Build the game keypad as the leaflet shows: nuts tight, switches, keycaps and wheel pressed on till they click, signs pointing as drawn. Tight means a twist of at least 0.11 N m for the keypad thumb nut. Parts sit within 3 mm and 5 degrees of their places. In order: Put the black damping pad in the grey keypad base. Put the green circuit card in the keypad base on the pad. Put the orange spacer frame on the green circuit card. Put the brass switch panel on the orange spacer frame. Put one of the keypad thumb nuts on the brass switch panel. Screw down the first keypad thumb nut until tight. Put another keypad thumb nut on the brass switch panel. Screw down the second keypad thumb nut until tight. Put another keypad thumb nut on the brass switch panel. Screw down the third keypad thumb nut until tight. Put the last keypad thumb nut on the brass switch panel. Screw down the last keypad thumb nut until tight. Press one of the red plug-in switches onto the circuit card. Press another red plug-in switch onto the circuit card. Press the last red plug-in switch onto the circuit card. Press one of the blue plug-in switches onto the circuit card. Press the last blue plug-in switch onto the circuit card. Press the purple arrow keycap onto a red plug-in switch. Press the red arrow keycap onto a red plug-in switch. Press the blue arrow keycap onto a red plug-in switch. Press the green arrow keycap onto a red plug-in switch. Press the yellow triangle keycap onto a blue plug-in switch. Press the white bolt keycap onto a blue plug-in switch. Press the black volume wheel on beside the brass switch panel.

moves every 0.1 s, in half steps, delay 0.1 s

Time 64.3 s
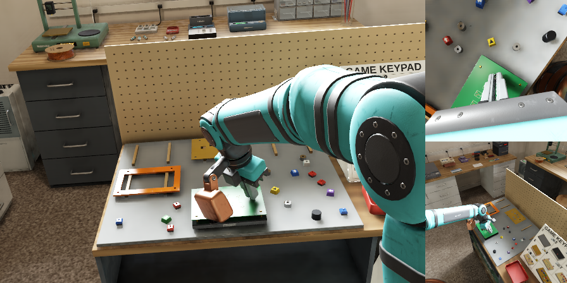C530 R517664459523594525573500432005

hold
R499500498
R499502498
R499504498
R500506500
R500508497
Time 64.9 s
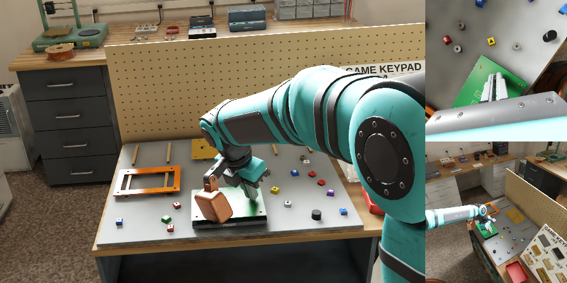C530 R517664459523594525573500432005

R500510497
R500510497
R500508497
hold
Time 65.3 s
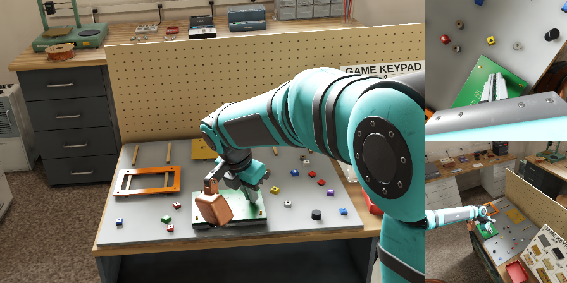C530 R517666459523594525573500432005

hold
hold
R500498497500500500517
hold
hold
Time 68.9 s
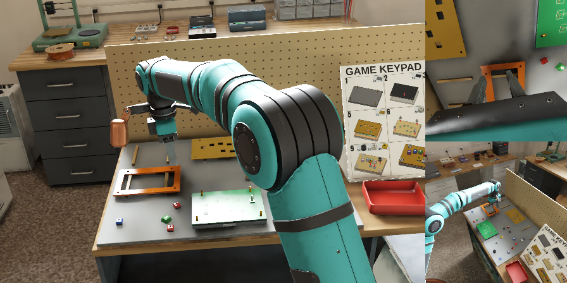C530 R465658496505600501515500401044

R446532531500516507500
R467518519
hold
hold
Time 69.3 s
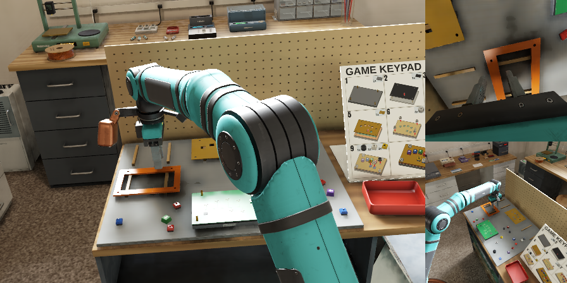C530 R456664502501600500505500400044

hold
hold
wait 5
R502502499
R503510500498500501503
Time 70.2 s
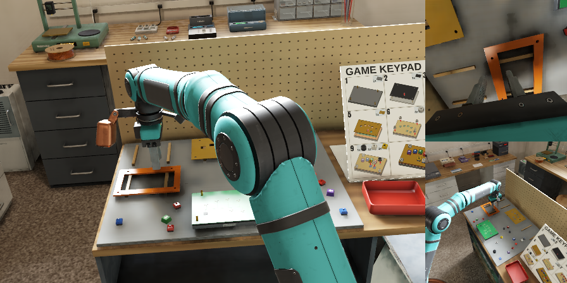C530 R455664502501600501505501400044

R503520500
R504528499498500501493
R504528499
R504522499
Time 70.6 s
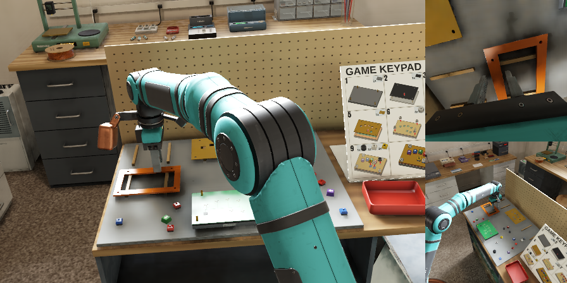C530 R456668502500600500505500400040

R502514499
R502506499
hold
hold
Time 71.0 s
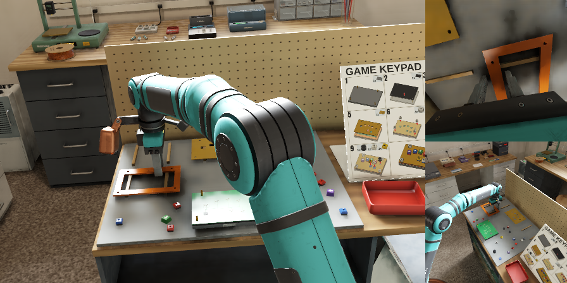C530 R456670503500600500505500400040

hold
R502498499500500500460
hold
hold
hold
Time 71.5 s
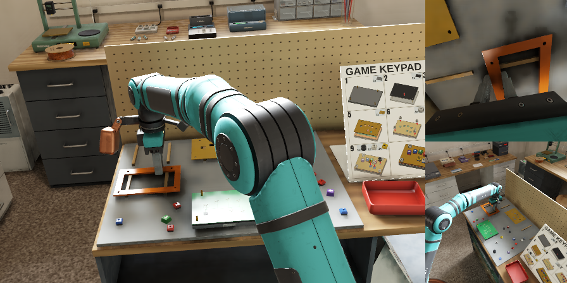C530 R456670503500600500505500400024

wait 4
R500482497
R500466497
R502446499
R503434498
R508440497
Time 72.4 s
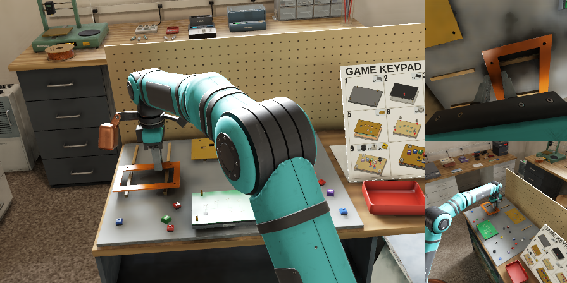C530 R456665502500600500505500400024

R515454490
R527472479
R540482469
R555486456
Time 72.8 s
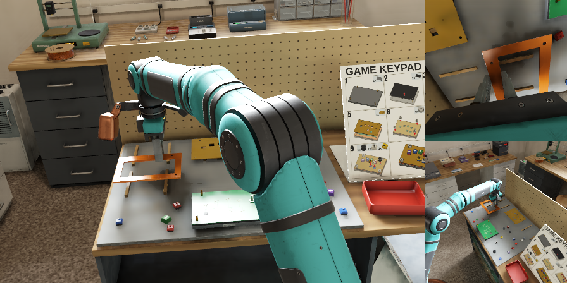C530 R459659500500600500505500400024

R568486447
R579486439
R590490436
R594494436
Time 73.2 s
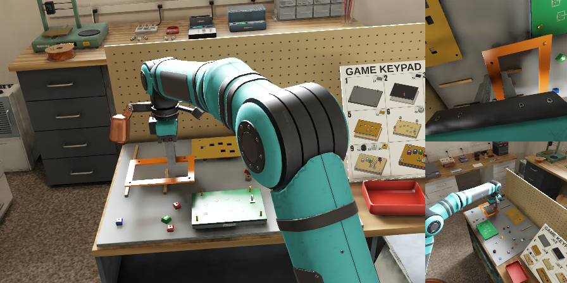C530 R470658492500600500505500400024

R595496437
R592494440
R586492444
R578494447
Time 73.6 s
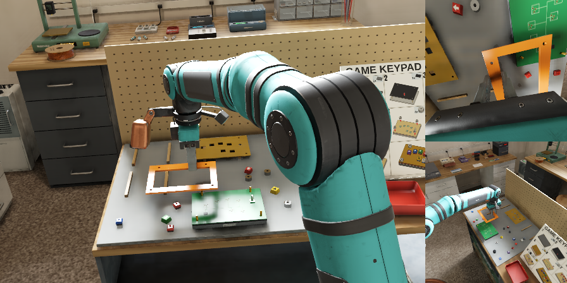C530 R484657483500600500505500400024

R576500451
R575506454
R578512457
R577514460
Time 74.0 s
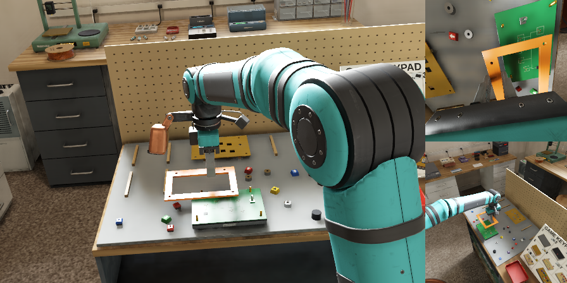C530 R496658476500600500505500400024

R574514462
R563514468
R550512474
R531508481
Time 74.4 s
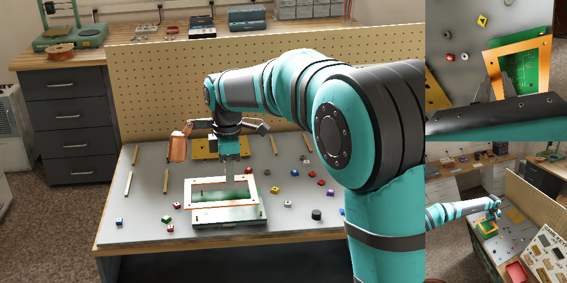C530 R506661471500600500505500400024

hold
hold
hold
hold
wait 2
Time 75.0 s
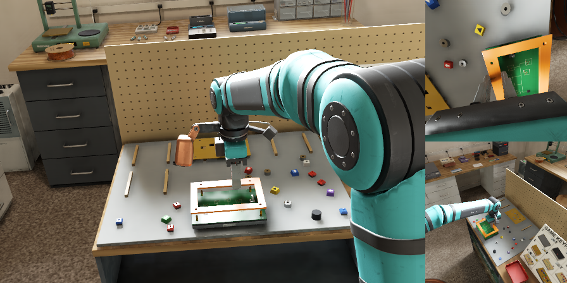C530 R508662470500600500505500400024

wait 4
R500500497
R500504497
R500508497
R500508497
R501508494
R501506494
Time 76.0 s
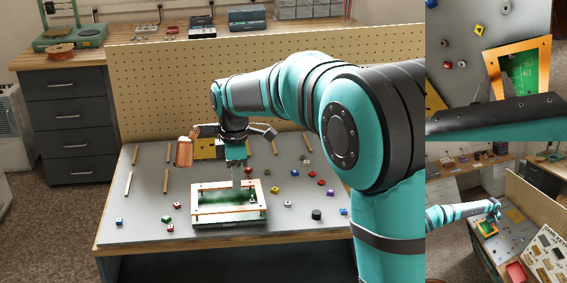C530 R508663470500600500505500400024

R499506496
hold
hold
hold
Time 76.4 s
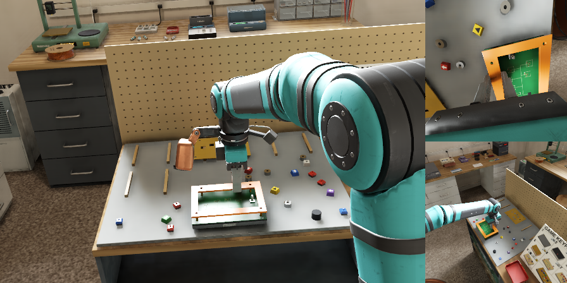C530 R508664469500600500505500400024

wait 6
R502496499
R502498499
hold
R503500498
R500502497
R500504497
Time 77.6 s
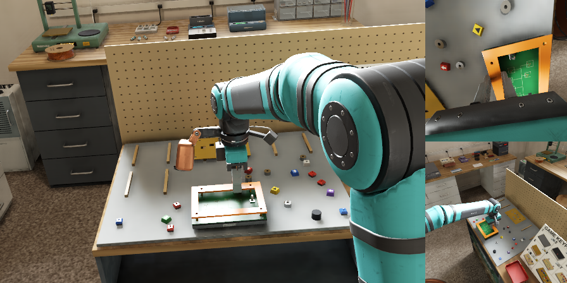C530 R508665469500600500505500400024

hold
R500504497
R500504497
hold
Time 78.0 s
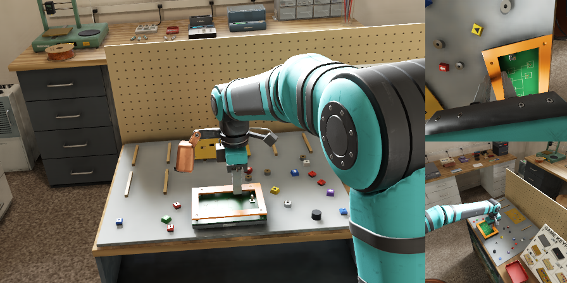C530 R508665469500600500505500400024

hold
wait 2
R500502497
R500504497
R500508497
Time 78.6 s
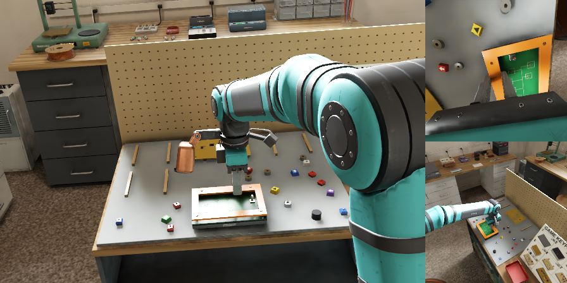C530 R508666469500600500505500400024

R500510497
R500510497
R502508499
hold
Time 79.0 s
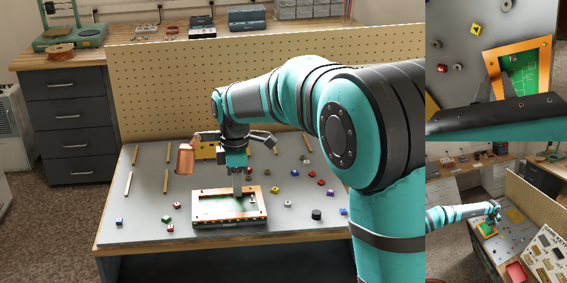C530 R508668469500600500505500400024

hold
R502500499500500500515
R502500499500500500514
hold
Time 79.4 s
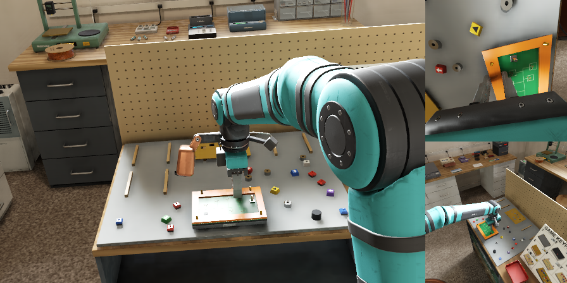C530 R508668469500600500505500400036

hold
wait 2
R499484498500500500505
R497466500500500500514
R496448501502500499500
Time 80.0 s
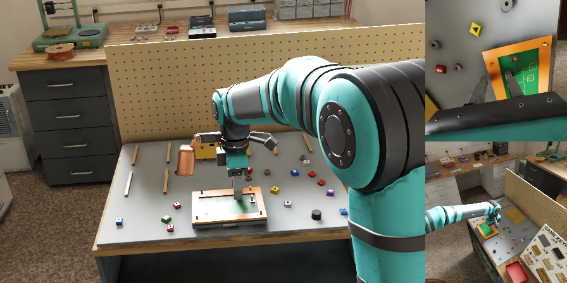C530 R508668469500600499505499400051

R496440505502500496506
R496448518502500489500
R491458536501500484506
R484470560502500479500
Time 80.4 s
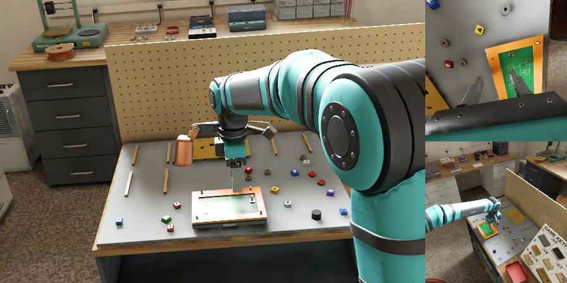C530 R508660471503600500505500400064

R479478581501500477506
R473482600503500476500
R472486613503500476506
R471488618503500476500
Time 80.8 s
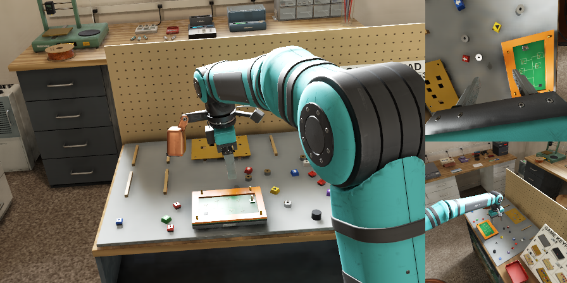C530 R504656483514599501505500400076

R476492618503500476500
R481496612501500477500
R488502601502500479500
R494512595502500479500
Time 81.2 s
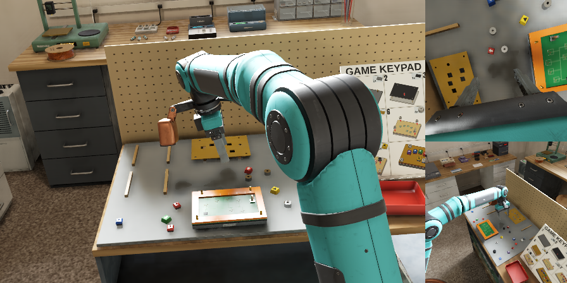C530 R501656499525597501505500400076

R495524589503500480504
R494536588502500482500
R493542583502500482500
R495542572501500484497
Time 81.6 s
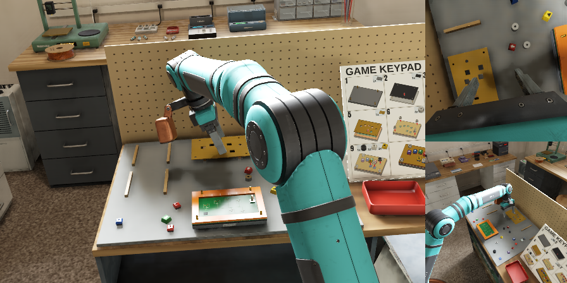C530 R500659515536593502505500400080

R496536557501500487500
R498524536
hold
hold
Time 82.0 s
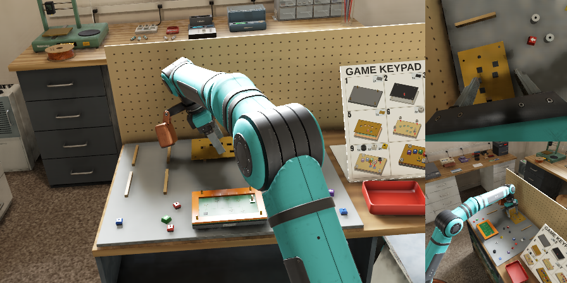C530 R499665524542591501504500400077

hold
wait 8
R503500498
R505502497
R507506495
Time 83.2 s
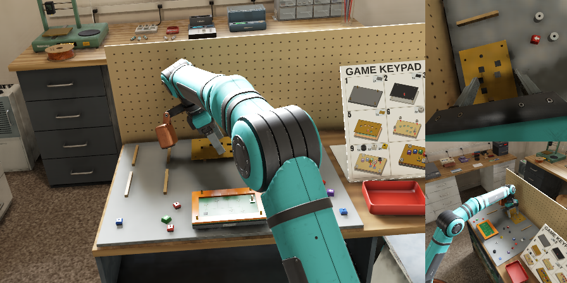C530 R499666525542591502504500400077

R508508494
R507508495
R507508495
hold
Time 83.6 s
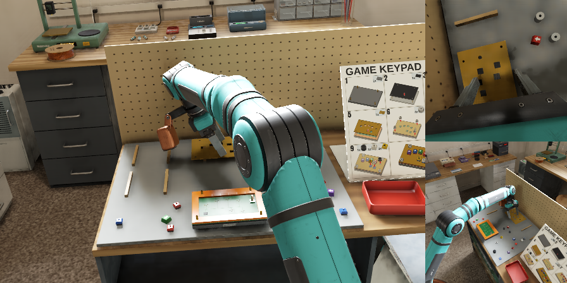C530 R500667524542591502504500400077

hold
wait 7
R499498498
R497500500
R497502500
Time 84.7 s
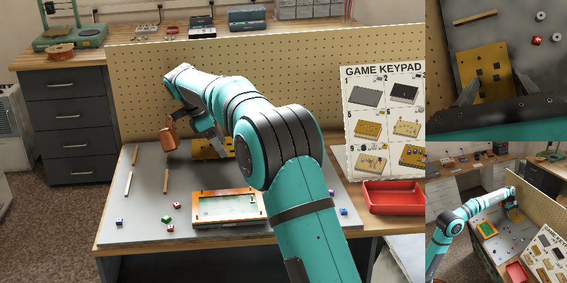C530 R501668524542591502504500400077

R498504501
R502506499
hold
R500504497
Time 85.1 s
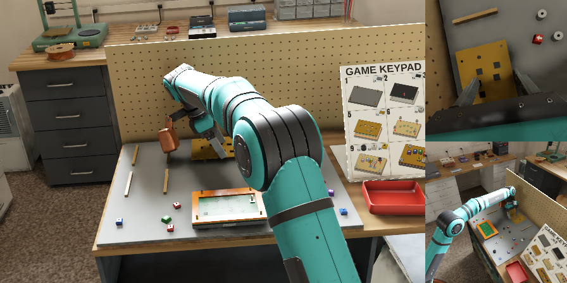C530 R501669524542591502504500400077

hold
R499500498
hold
hold
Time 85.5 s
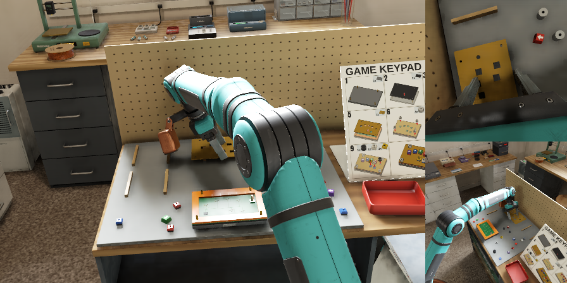C530 R500670524542591502504500400077

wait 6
R502498499500500500460
R500496500500500500460
R500498500500500500460
R500496500500500500490
R500496497500500500490
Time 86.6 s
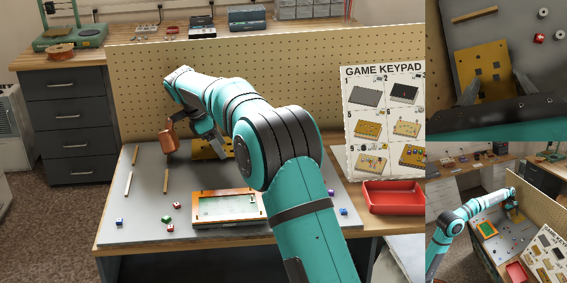C530 R500670525542591502505500400073

R500496497500500500490
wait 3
R499492498
R499488498
R500480497
R500474497
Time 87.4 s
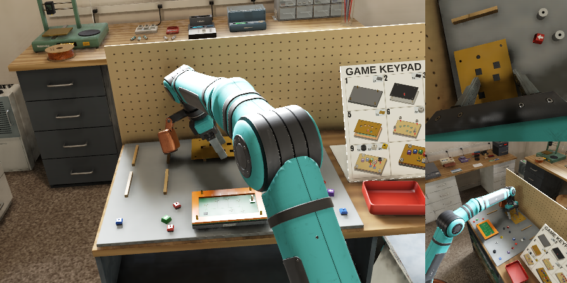C530 R500669525542591501504499400073

R500470497
R500470497502500499500
R499472498
R499474498
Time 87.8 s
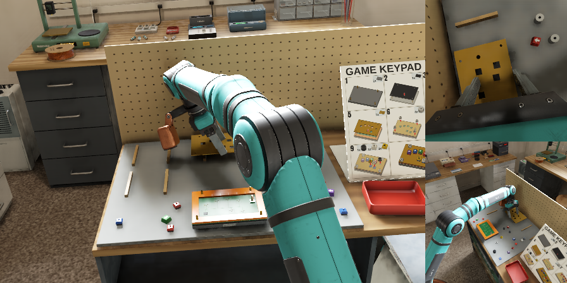C530 R501666524542591502505500400073

hold
hold
hold
hold
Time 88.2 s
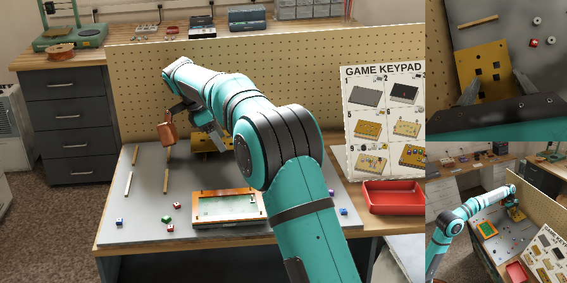C530 R500664524543590502504500400073

R502492489
R503486476
R504478458
R503472442
R505470431
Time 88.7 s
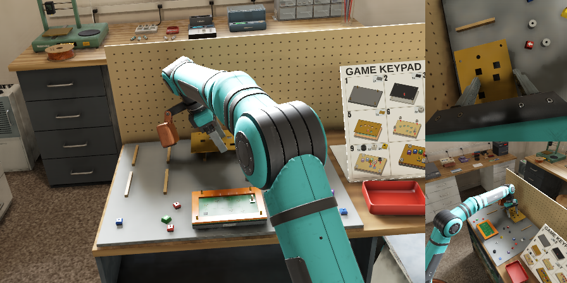C530 R501662520543590502505500400073

R504470426
R506474422
R505480421
R505486418
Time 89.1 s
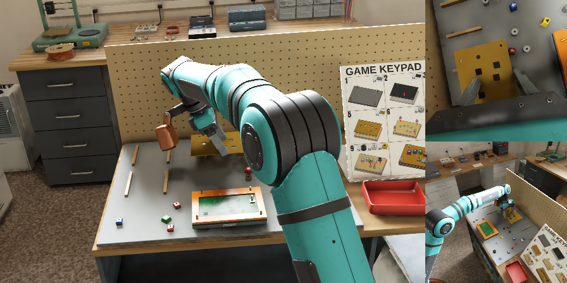C530 R502659508543590502505500400073

R506492415
R505494413
R503494414
R502496413
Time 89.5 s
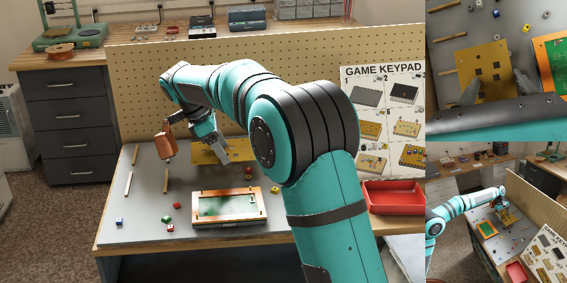C530 R503658496543590502505500400073

R502498413
R504498412
R505496413
R508496414
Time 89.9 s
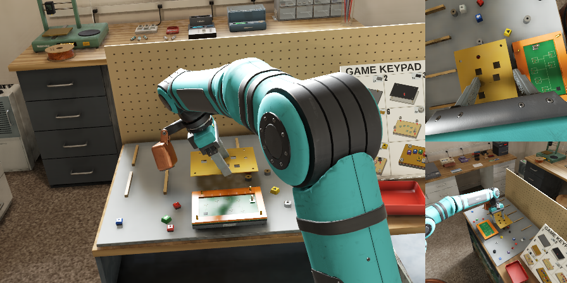C530 R503659484543590502505500400073

R506494415
R506496415500498500500
R503496414
R503498417
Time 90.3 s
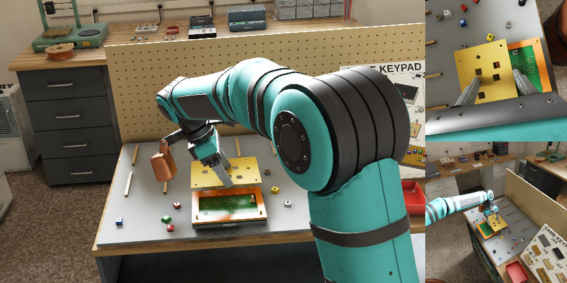C530 R504658470543590502505500400073

R504500419
R506504422
R507510427
R507512437
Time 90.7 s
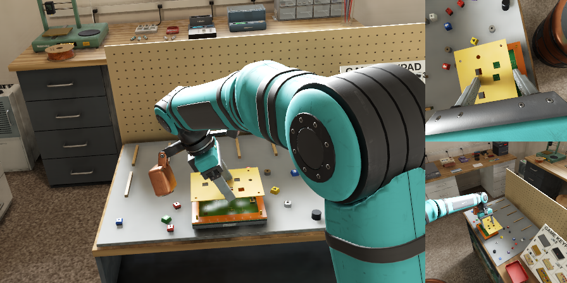C530 R504659459543590503506500400073

R506512449
R504508468
hold
hold
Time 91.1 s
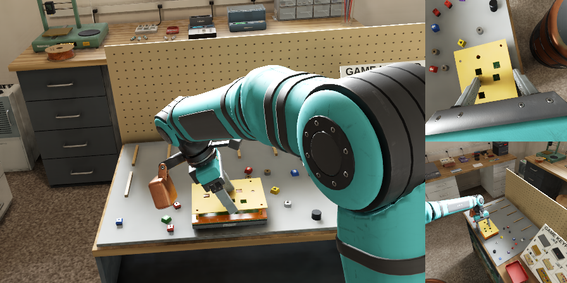C530 R505662452543590502506500400073

R500496497
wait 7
R499500498501502502500
R498502497
R498504497
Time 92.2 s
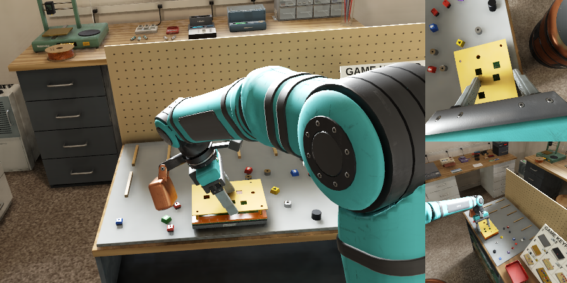C530 R505662451542591502505500400073

R498504497501500502500
R499504498
R500502497
R502500499
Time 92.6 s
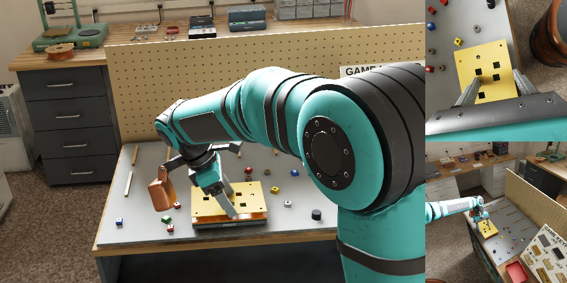C530 R505663451542591502505500400073

hold
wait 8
R499498498
hold
R499500498
